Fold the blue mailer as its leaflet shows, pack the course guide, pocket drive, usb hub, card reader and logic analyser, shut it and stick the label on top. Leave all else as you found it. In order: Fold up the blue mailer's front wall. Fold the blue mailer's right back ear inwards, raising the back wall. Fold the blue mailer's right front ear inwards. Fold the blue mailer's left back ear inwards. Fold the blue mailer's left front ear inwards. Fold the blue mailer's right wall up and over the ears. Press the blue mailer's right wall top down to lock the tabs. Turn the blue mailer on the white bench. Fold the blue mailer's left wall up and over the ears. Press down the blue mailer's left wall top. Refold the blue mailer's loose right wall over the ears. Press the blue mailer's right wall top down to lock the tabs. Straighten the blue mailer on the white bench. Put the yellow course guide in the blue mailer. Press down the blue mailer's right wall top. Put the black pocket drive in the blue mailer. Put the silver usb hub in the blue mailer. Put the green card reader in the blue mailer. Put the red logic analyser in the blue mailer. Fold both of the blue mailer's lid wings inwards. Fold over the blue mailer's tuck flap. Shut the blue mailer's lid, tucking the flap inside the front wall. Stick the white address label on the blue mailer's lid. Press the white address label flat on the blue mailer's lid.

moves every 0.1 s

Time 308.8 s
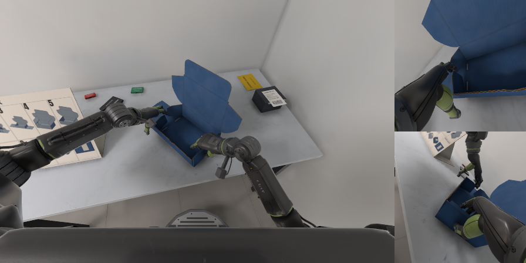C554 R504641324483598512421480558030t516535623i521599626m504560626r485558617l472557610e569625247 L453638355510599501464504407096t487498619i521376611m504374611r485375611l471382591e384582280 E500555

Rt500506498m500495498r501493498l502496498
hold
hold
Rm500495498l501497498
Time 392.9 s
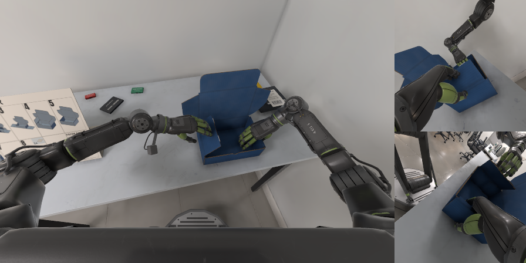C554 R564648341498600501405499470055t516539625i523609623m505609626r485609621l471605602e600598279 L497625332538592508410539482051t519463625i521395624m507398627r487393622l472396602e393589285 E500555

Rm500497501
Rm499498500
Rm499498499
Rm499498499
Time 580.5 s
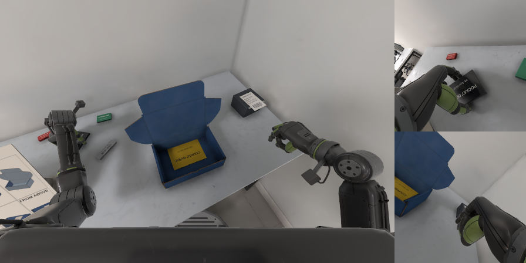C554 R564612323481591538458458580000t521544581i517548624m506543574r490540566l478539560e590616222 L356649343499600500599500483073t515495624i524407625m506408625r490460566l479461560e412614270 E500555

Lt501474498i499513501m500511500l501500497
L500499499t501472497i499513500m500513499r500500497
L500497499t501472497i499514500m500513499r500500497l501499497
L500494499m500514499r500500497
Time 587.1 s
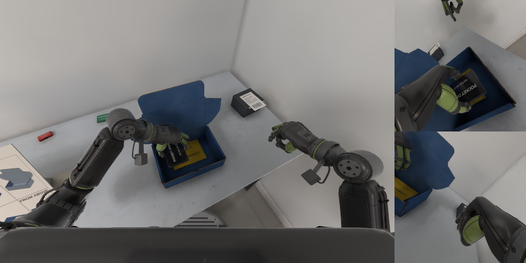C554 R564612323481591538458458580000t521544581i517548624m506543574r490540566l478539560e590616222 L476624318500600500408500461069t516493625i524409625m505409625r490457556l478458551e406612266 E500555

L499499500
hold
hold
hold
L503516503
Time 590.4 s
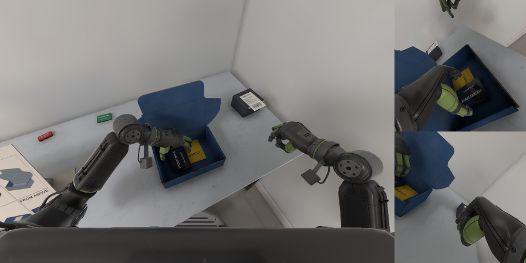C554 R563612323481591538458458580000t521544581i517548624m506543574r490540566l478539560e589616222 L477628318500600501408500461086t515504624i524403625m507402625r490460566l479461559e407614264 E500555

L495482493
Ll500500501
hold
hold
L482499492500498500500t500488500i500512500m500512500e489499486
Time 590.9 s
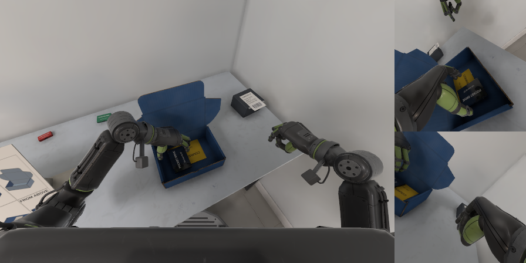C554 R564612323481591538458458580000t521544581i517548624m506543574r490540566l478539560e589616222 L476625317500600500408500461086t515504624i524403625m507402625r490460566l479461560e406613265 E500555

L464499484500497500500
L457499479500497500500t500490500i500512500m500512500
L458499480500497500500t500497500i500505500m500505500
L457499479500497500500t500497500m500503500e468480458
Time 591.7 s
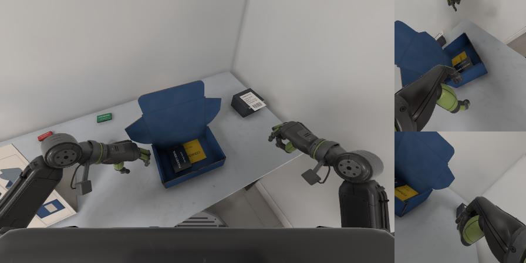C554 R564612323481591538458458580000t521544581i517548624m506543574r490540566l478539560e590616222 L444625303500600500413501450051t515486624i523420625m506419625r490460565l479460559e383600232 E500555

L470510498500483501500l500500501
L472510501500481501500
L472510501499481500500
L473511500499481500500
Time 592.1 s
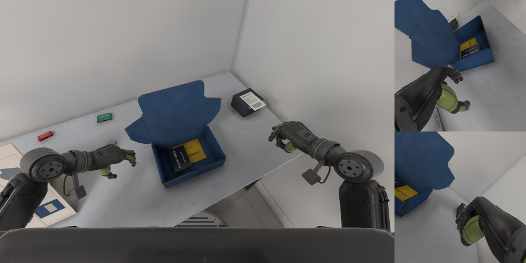C554 R564611323481591538458458580000t521544581i517548624m506543574r490540566l478539560e590616222 L430630302501600500432500427056t515489624i524418625m507417625r490460566l478461560e386599219 E500555

L474512500500481501500e517507477
L477509503500481501500
L480505507500481501500
L483504510500481500500
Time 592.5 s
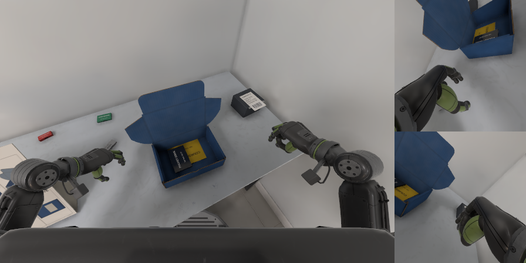C554 R564612323481591538458458580000t521544581i517548624m506543574r490540566l478539560e590616222 L420634303500600500455500411056t515489624i524418625m507417625r490460566l478461560e392602212 E500555

L484504510500481500500
L485503510500481501500
L485502510500481501500
L485502510500482500500
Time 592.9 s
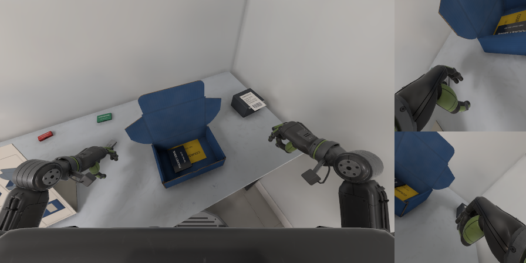C554 R564612323481591538458458580000t521544581i517548624m506543574r490540566l478539560e590616222 L413635308500600500482500402056t515489624i524418625m507417625r490460566l478461560e397607213 E500555

L485503510500482500500
L485503510500481501500
L486504510500481501500
L485503510500481500500
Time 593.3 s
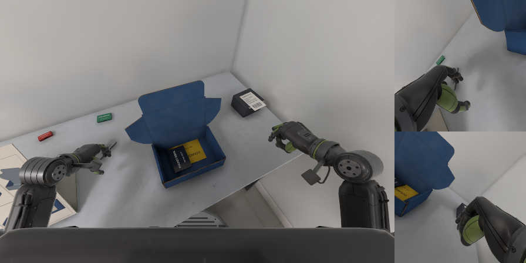C554 R564612323481591538458458580000t521544581i517548624m506543574r490540566l478539560e590616222 L406637312500600500510500400056t515489624i524418625m507417625r490460566l478461560e402612216 E500555

L484503509500481500500
L484502509500481500500
L485502511500481501500
L488502513500481501500
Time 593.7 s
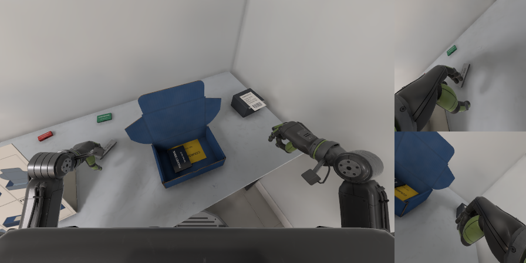C554 R564612323481591538458458580000t521544581i517548624m506543574r490540566l478539560e590616222 L399638316500600500537500407056t515489624i524418625m507417625r490460566l478461560e407617222 E500555

L491501514500481501500
L495501516500482500500
L497501517500482500500
L498501517500481500500
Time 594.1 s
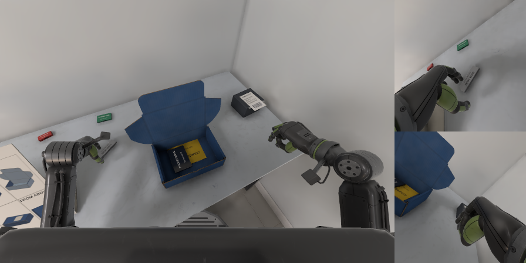C554 R564612323481591538458458580000t521544581i517548624m506543574r490540566l478539560e590616222 L396639322500600500561500421056t515489624i524418625m507417625r490460566l478461560e413621233 E500555

L498501517500481501500
L497501517500481501500
L497501518500481500500
L498501518500481500500
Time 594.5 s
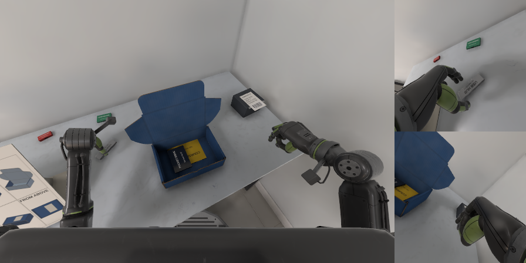C554 R564612323481591538458458580000t521544581i517548624m506543574r490540566l478539560e590616222 L395640330500600500581500442056t515489624i524418625m507417625r490460566l478461560e419623246 E500555

L498501516500483500500
L499500510500489500500
hold
hold
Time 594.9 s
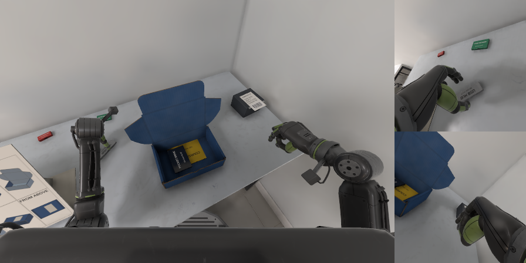C554 R564612323481591538458458581000t521544581i517548624m506543574r490540566l478539560e590616222 L395640334500600500590500456056t515489624i524418625m507417625r490460566l478461560e423623254 E500555

hold
hold
L499511497
L499520495
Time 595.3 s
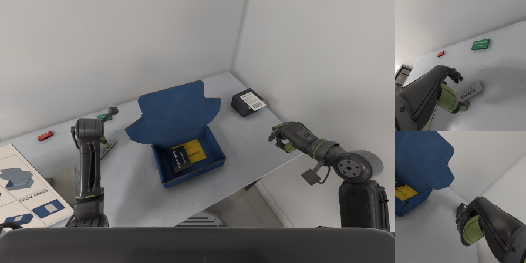C554 R564612323481591538458458580000t521544581i517548624m506543574r490540566l478539560e590616222 L395642334500600500590500456056t515489624i524418625m507417625r490460566l478461560e423623253 E500555

L499518496
L499510498
L499507500
L500506499
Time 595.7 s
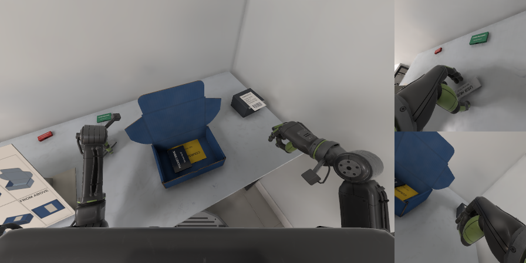C554 R564612323481591538458458580000t521544581i517548624m506543574r490540566l478539560e590616222 L394647333500600500590500456056t515489624i524418625m507417625r490460566l478461560e424624250 E500555

L500503499
hold
hold
Lt500494500i500505500m500505500
L500501500
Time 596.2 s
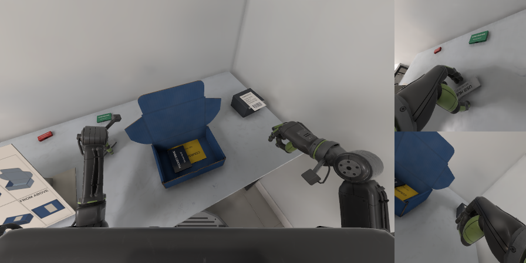C554 R564612323481591538458458580000t521544581i517548624m506543574r490540566l478539560e590616222 L394649333500600500590500456054t515488625i524419625m506418625r490460566l478461560e424624249 E500555

Li500505500
Lt500495500i500505500m500504500
Li500505500m500504500
Lt500495500i500505500m500504500
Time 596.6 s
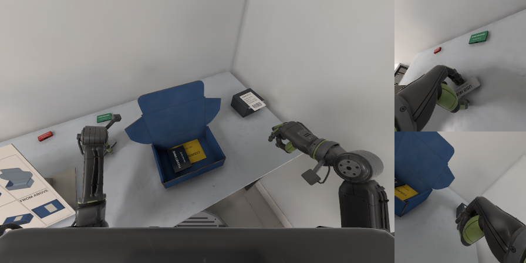C554 R563612323481591538458458580000t521544581i517548624m506543574r490540566l478539560e589616222 L394649333500600500590500456044t515485625i524426625m506425625r490460566l478461560e424624250 E500555

Li500505500m500504500
Lt500495499i500504500m500504500
Lt500494499i500504500m500504500
Lt500495500i500505500m500504500
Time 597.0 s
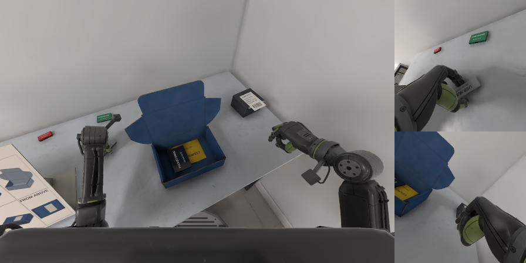C554 R564612323481591538458458580000t521544581i517548624m506543574r490540566l478539560e590616222 L394649333500600500590500456035t515480624i524431625m506430625r490460566l478461560e424624250 E500555

Lt500496500m500504500
Lt500496500i500505500m500504500
Lt500495500i500505500m500504500
Lt501500500i500501500m500504500
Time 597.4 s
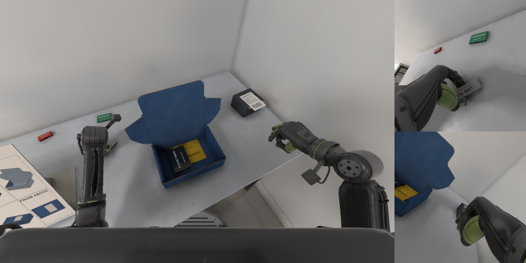C554 R564612323481591538458458580000t521544581i517548624m506543574r490540566l478539560e590616222 L394649333500600500590500456027t515477624i524435626m506434625r490460566l478461560e424624249 E500555

L501500499t500496499i499503499m500501499
Lt501486497i499507498m500505498r500500498l500500498
Lt502477494i498511497m499508497r500500497
Lt502474492i498513496m499511496l501500497
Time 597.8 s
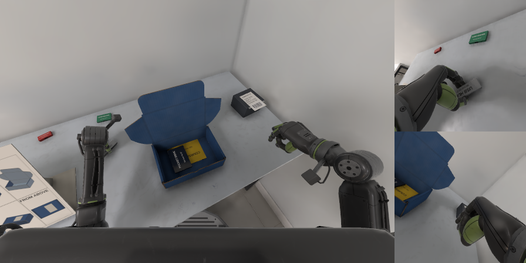C554 R564612323481591538458458580000t521544581i517548624m506543574r490540566l478539560e590616222 L394649333500600500590500456025t515476624i524436625m506435625r490460564l478460558e424624249 E500555

Li498514495m499512495r500500497
Lr500500497l501499498
Lr500500497l500500498
Lr500500497l500500498
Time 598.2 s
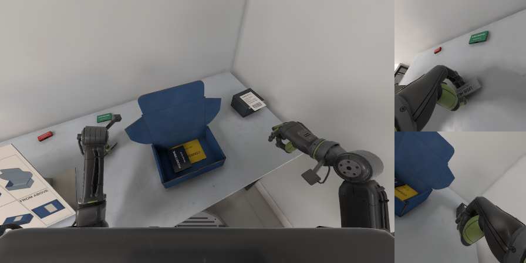C554 R564612323481591538458458580000t521544581i517548624m506543574r490540566l478539560e590616222 L394649333500600500590500456024t515475624i523436625m506435625r490460561l479460555e424624249 E500555

hold
Lt503475492i498514496r500499497l500499498
L500498500
L500495500
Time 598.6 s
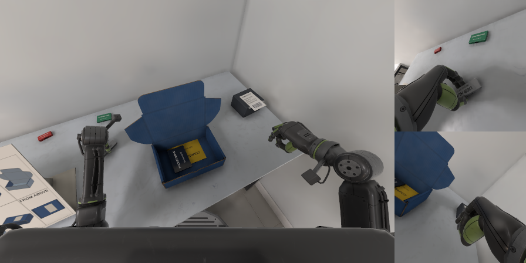C554 R564612323481591538458458580000t521544581i517548624m506543574r490540566l478539560e590616222 L395648333500600500590500456024t515475624i523436626m506435625r490459558l479459553e424624249 E500555

L499492500r499499498l500499498
L499490500
L500489500
L500488500
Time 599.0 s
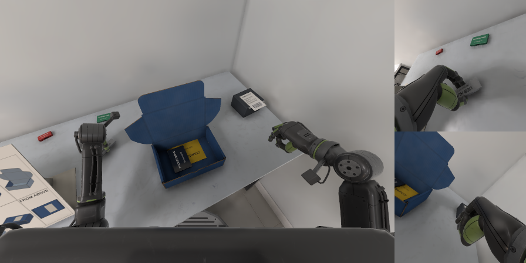C554 R564612323481591538458458580000t521544581i517548624m506543574r490540566l478539560e590616222 L395644333500600500590500456024t515475624i523436626m506435625r490458556l478458551e424624251 E500555

L500490500
hold
hold
hold
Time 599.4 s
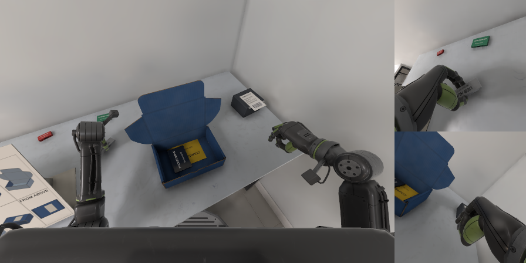C554 R564612323481591538458458580000t521544581i517548624m506543574r490540566l478539560e590616222 L395643333500600500590500456024t515475624i523436626m506435625r490458556l478458551e424624251 E500555

L500498493500508500500
L501497486500516500500
L502496482500519500500
L503496482500519500500
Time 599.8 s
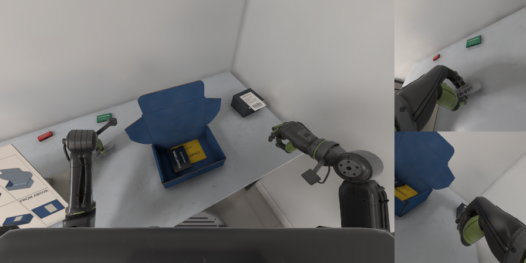C554 R564612323481591538458458580000t521544581i517548624m506543574r490540566l478539560e590616222 L395642328500600500578500438024t515475624i523436626m506435625r490458556l478458551e420624243 E500555

L503496483500518500500
L503497484500518500500
L503496484500519500500
L502496484500519500500
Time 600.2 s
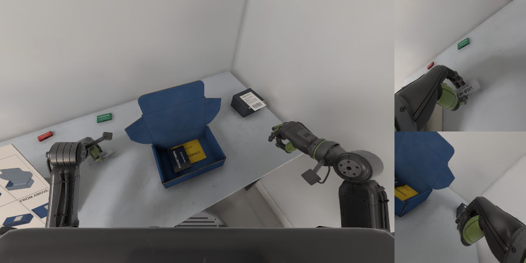C554 R564612323481591538458458580000t521544581i517548624m506543574r490540566l478539560e590616222 L397640321499600500558500418024t515475624i523436626m506435625r490458556l478458551e414621232 E500555

L504496485500518499500e482488473
L506496486500518499500
L510495488500519500500
L513496490500519500500
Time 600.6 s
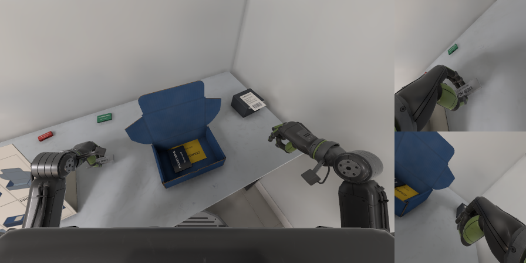C554 R564612323481591538458458580000t521544581i517548624m506543574r490540566l478539560e590616222 L400639315500600500533500406024t515475624i523436626m506435625r490458556l478458551e407616221 E500555

L515496491500518500500
L516495491500518499500
L516495491500518499500
L516496491500519500500t502475492m500511496r500499500
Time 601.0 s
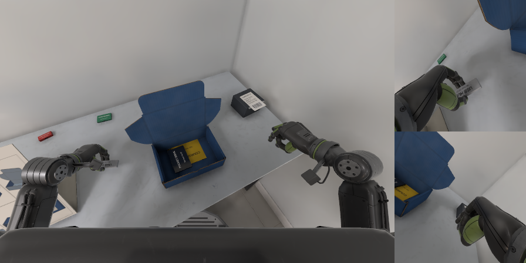C554 R564612323481591538458458580000t521544581i517548624m506543574r490540566l478539560e590616222 L407637311500600500507500400024t515475624i523436626m506435625r490458556l478458551e402612216 E500555

L515496491500519500500
L515496491500518500500
L515496491500518499500
L516496491500519499500
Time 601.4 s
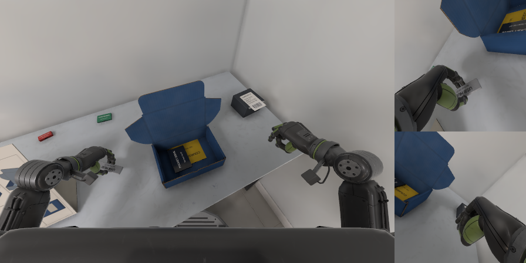C554 R564612323481591538458458580000t521544581i517548624m506543574r490540566l478539560e590616222 L413636307500600500479500402024t514475624i523436626m507435625r490457556l478458551e396606212 E500555

L516496491500519500500
L516495491500518500500
L516495490500518500500
L517494491500519500500
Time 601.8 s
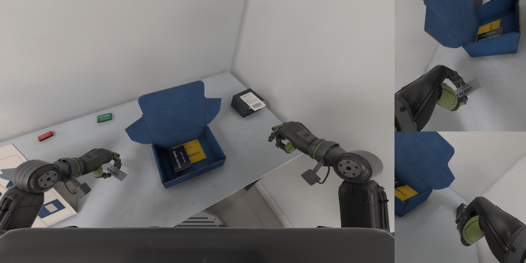C554 R564612323481591538458458580000t521544581i517548624m506543574r490540566l478539560e590616222 L420634303500600501453500412024t514475624i523436626m507435625r490457556l478458551e391601211 E500555

L521492494499519500500
L526489498499518499500
L528487500500518499500
L527487501500519500500e489498526
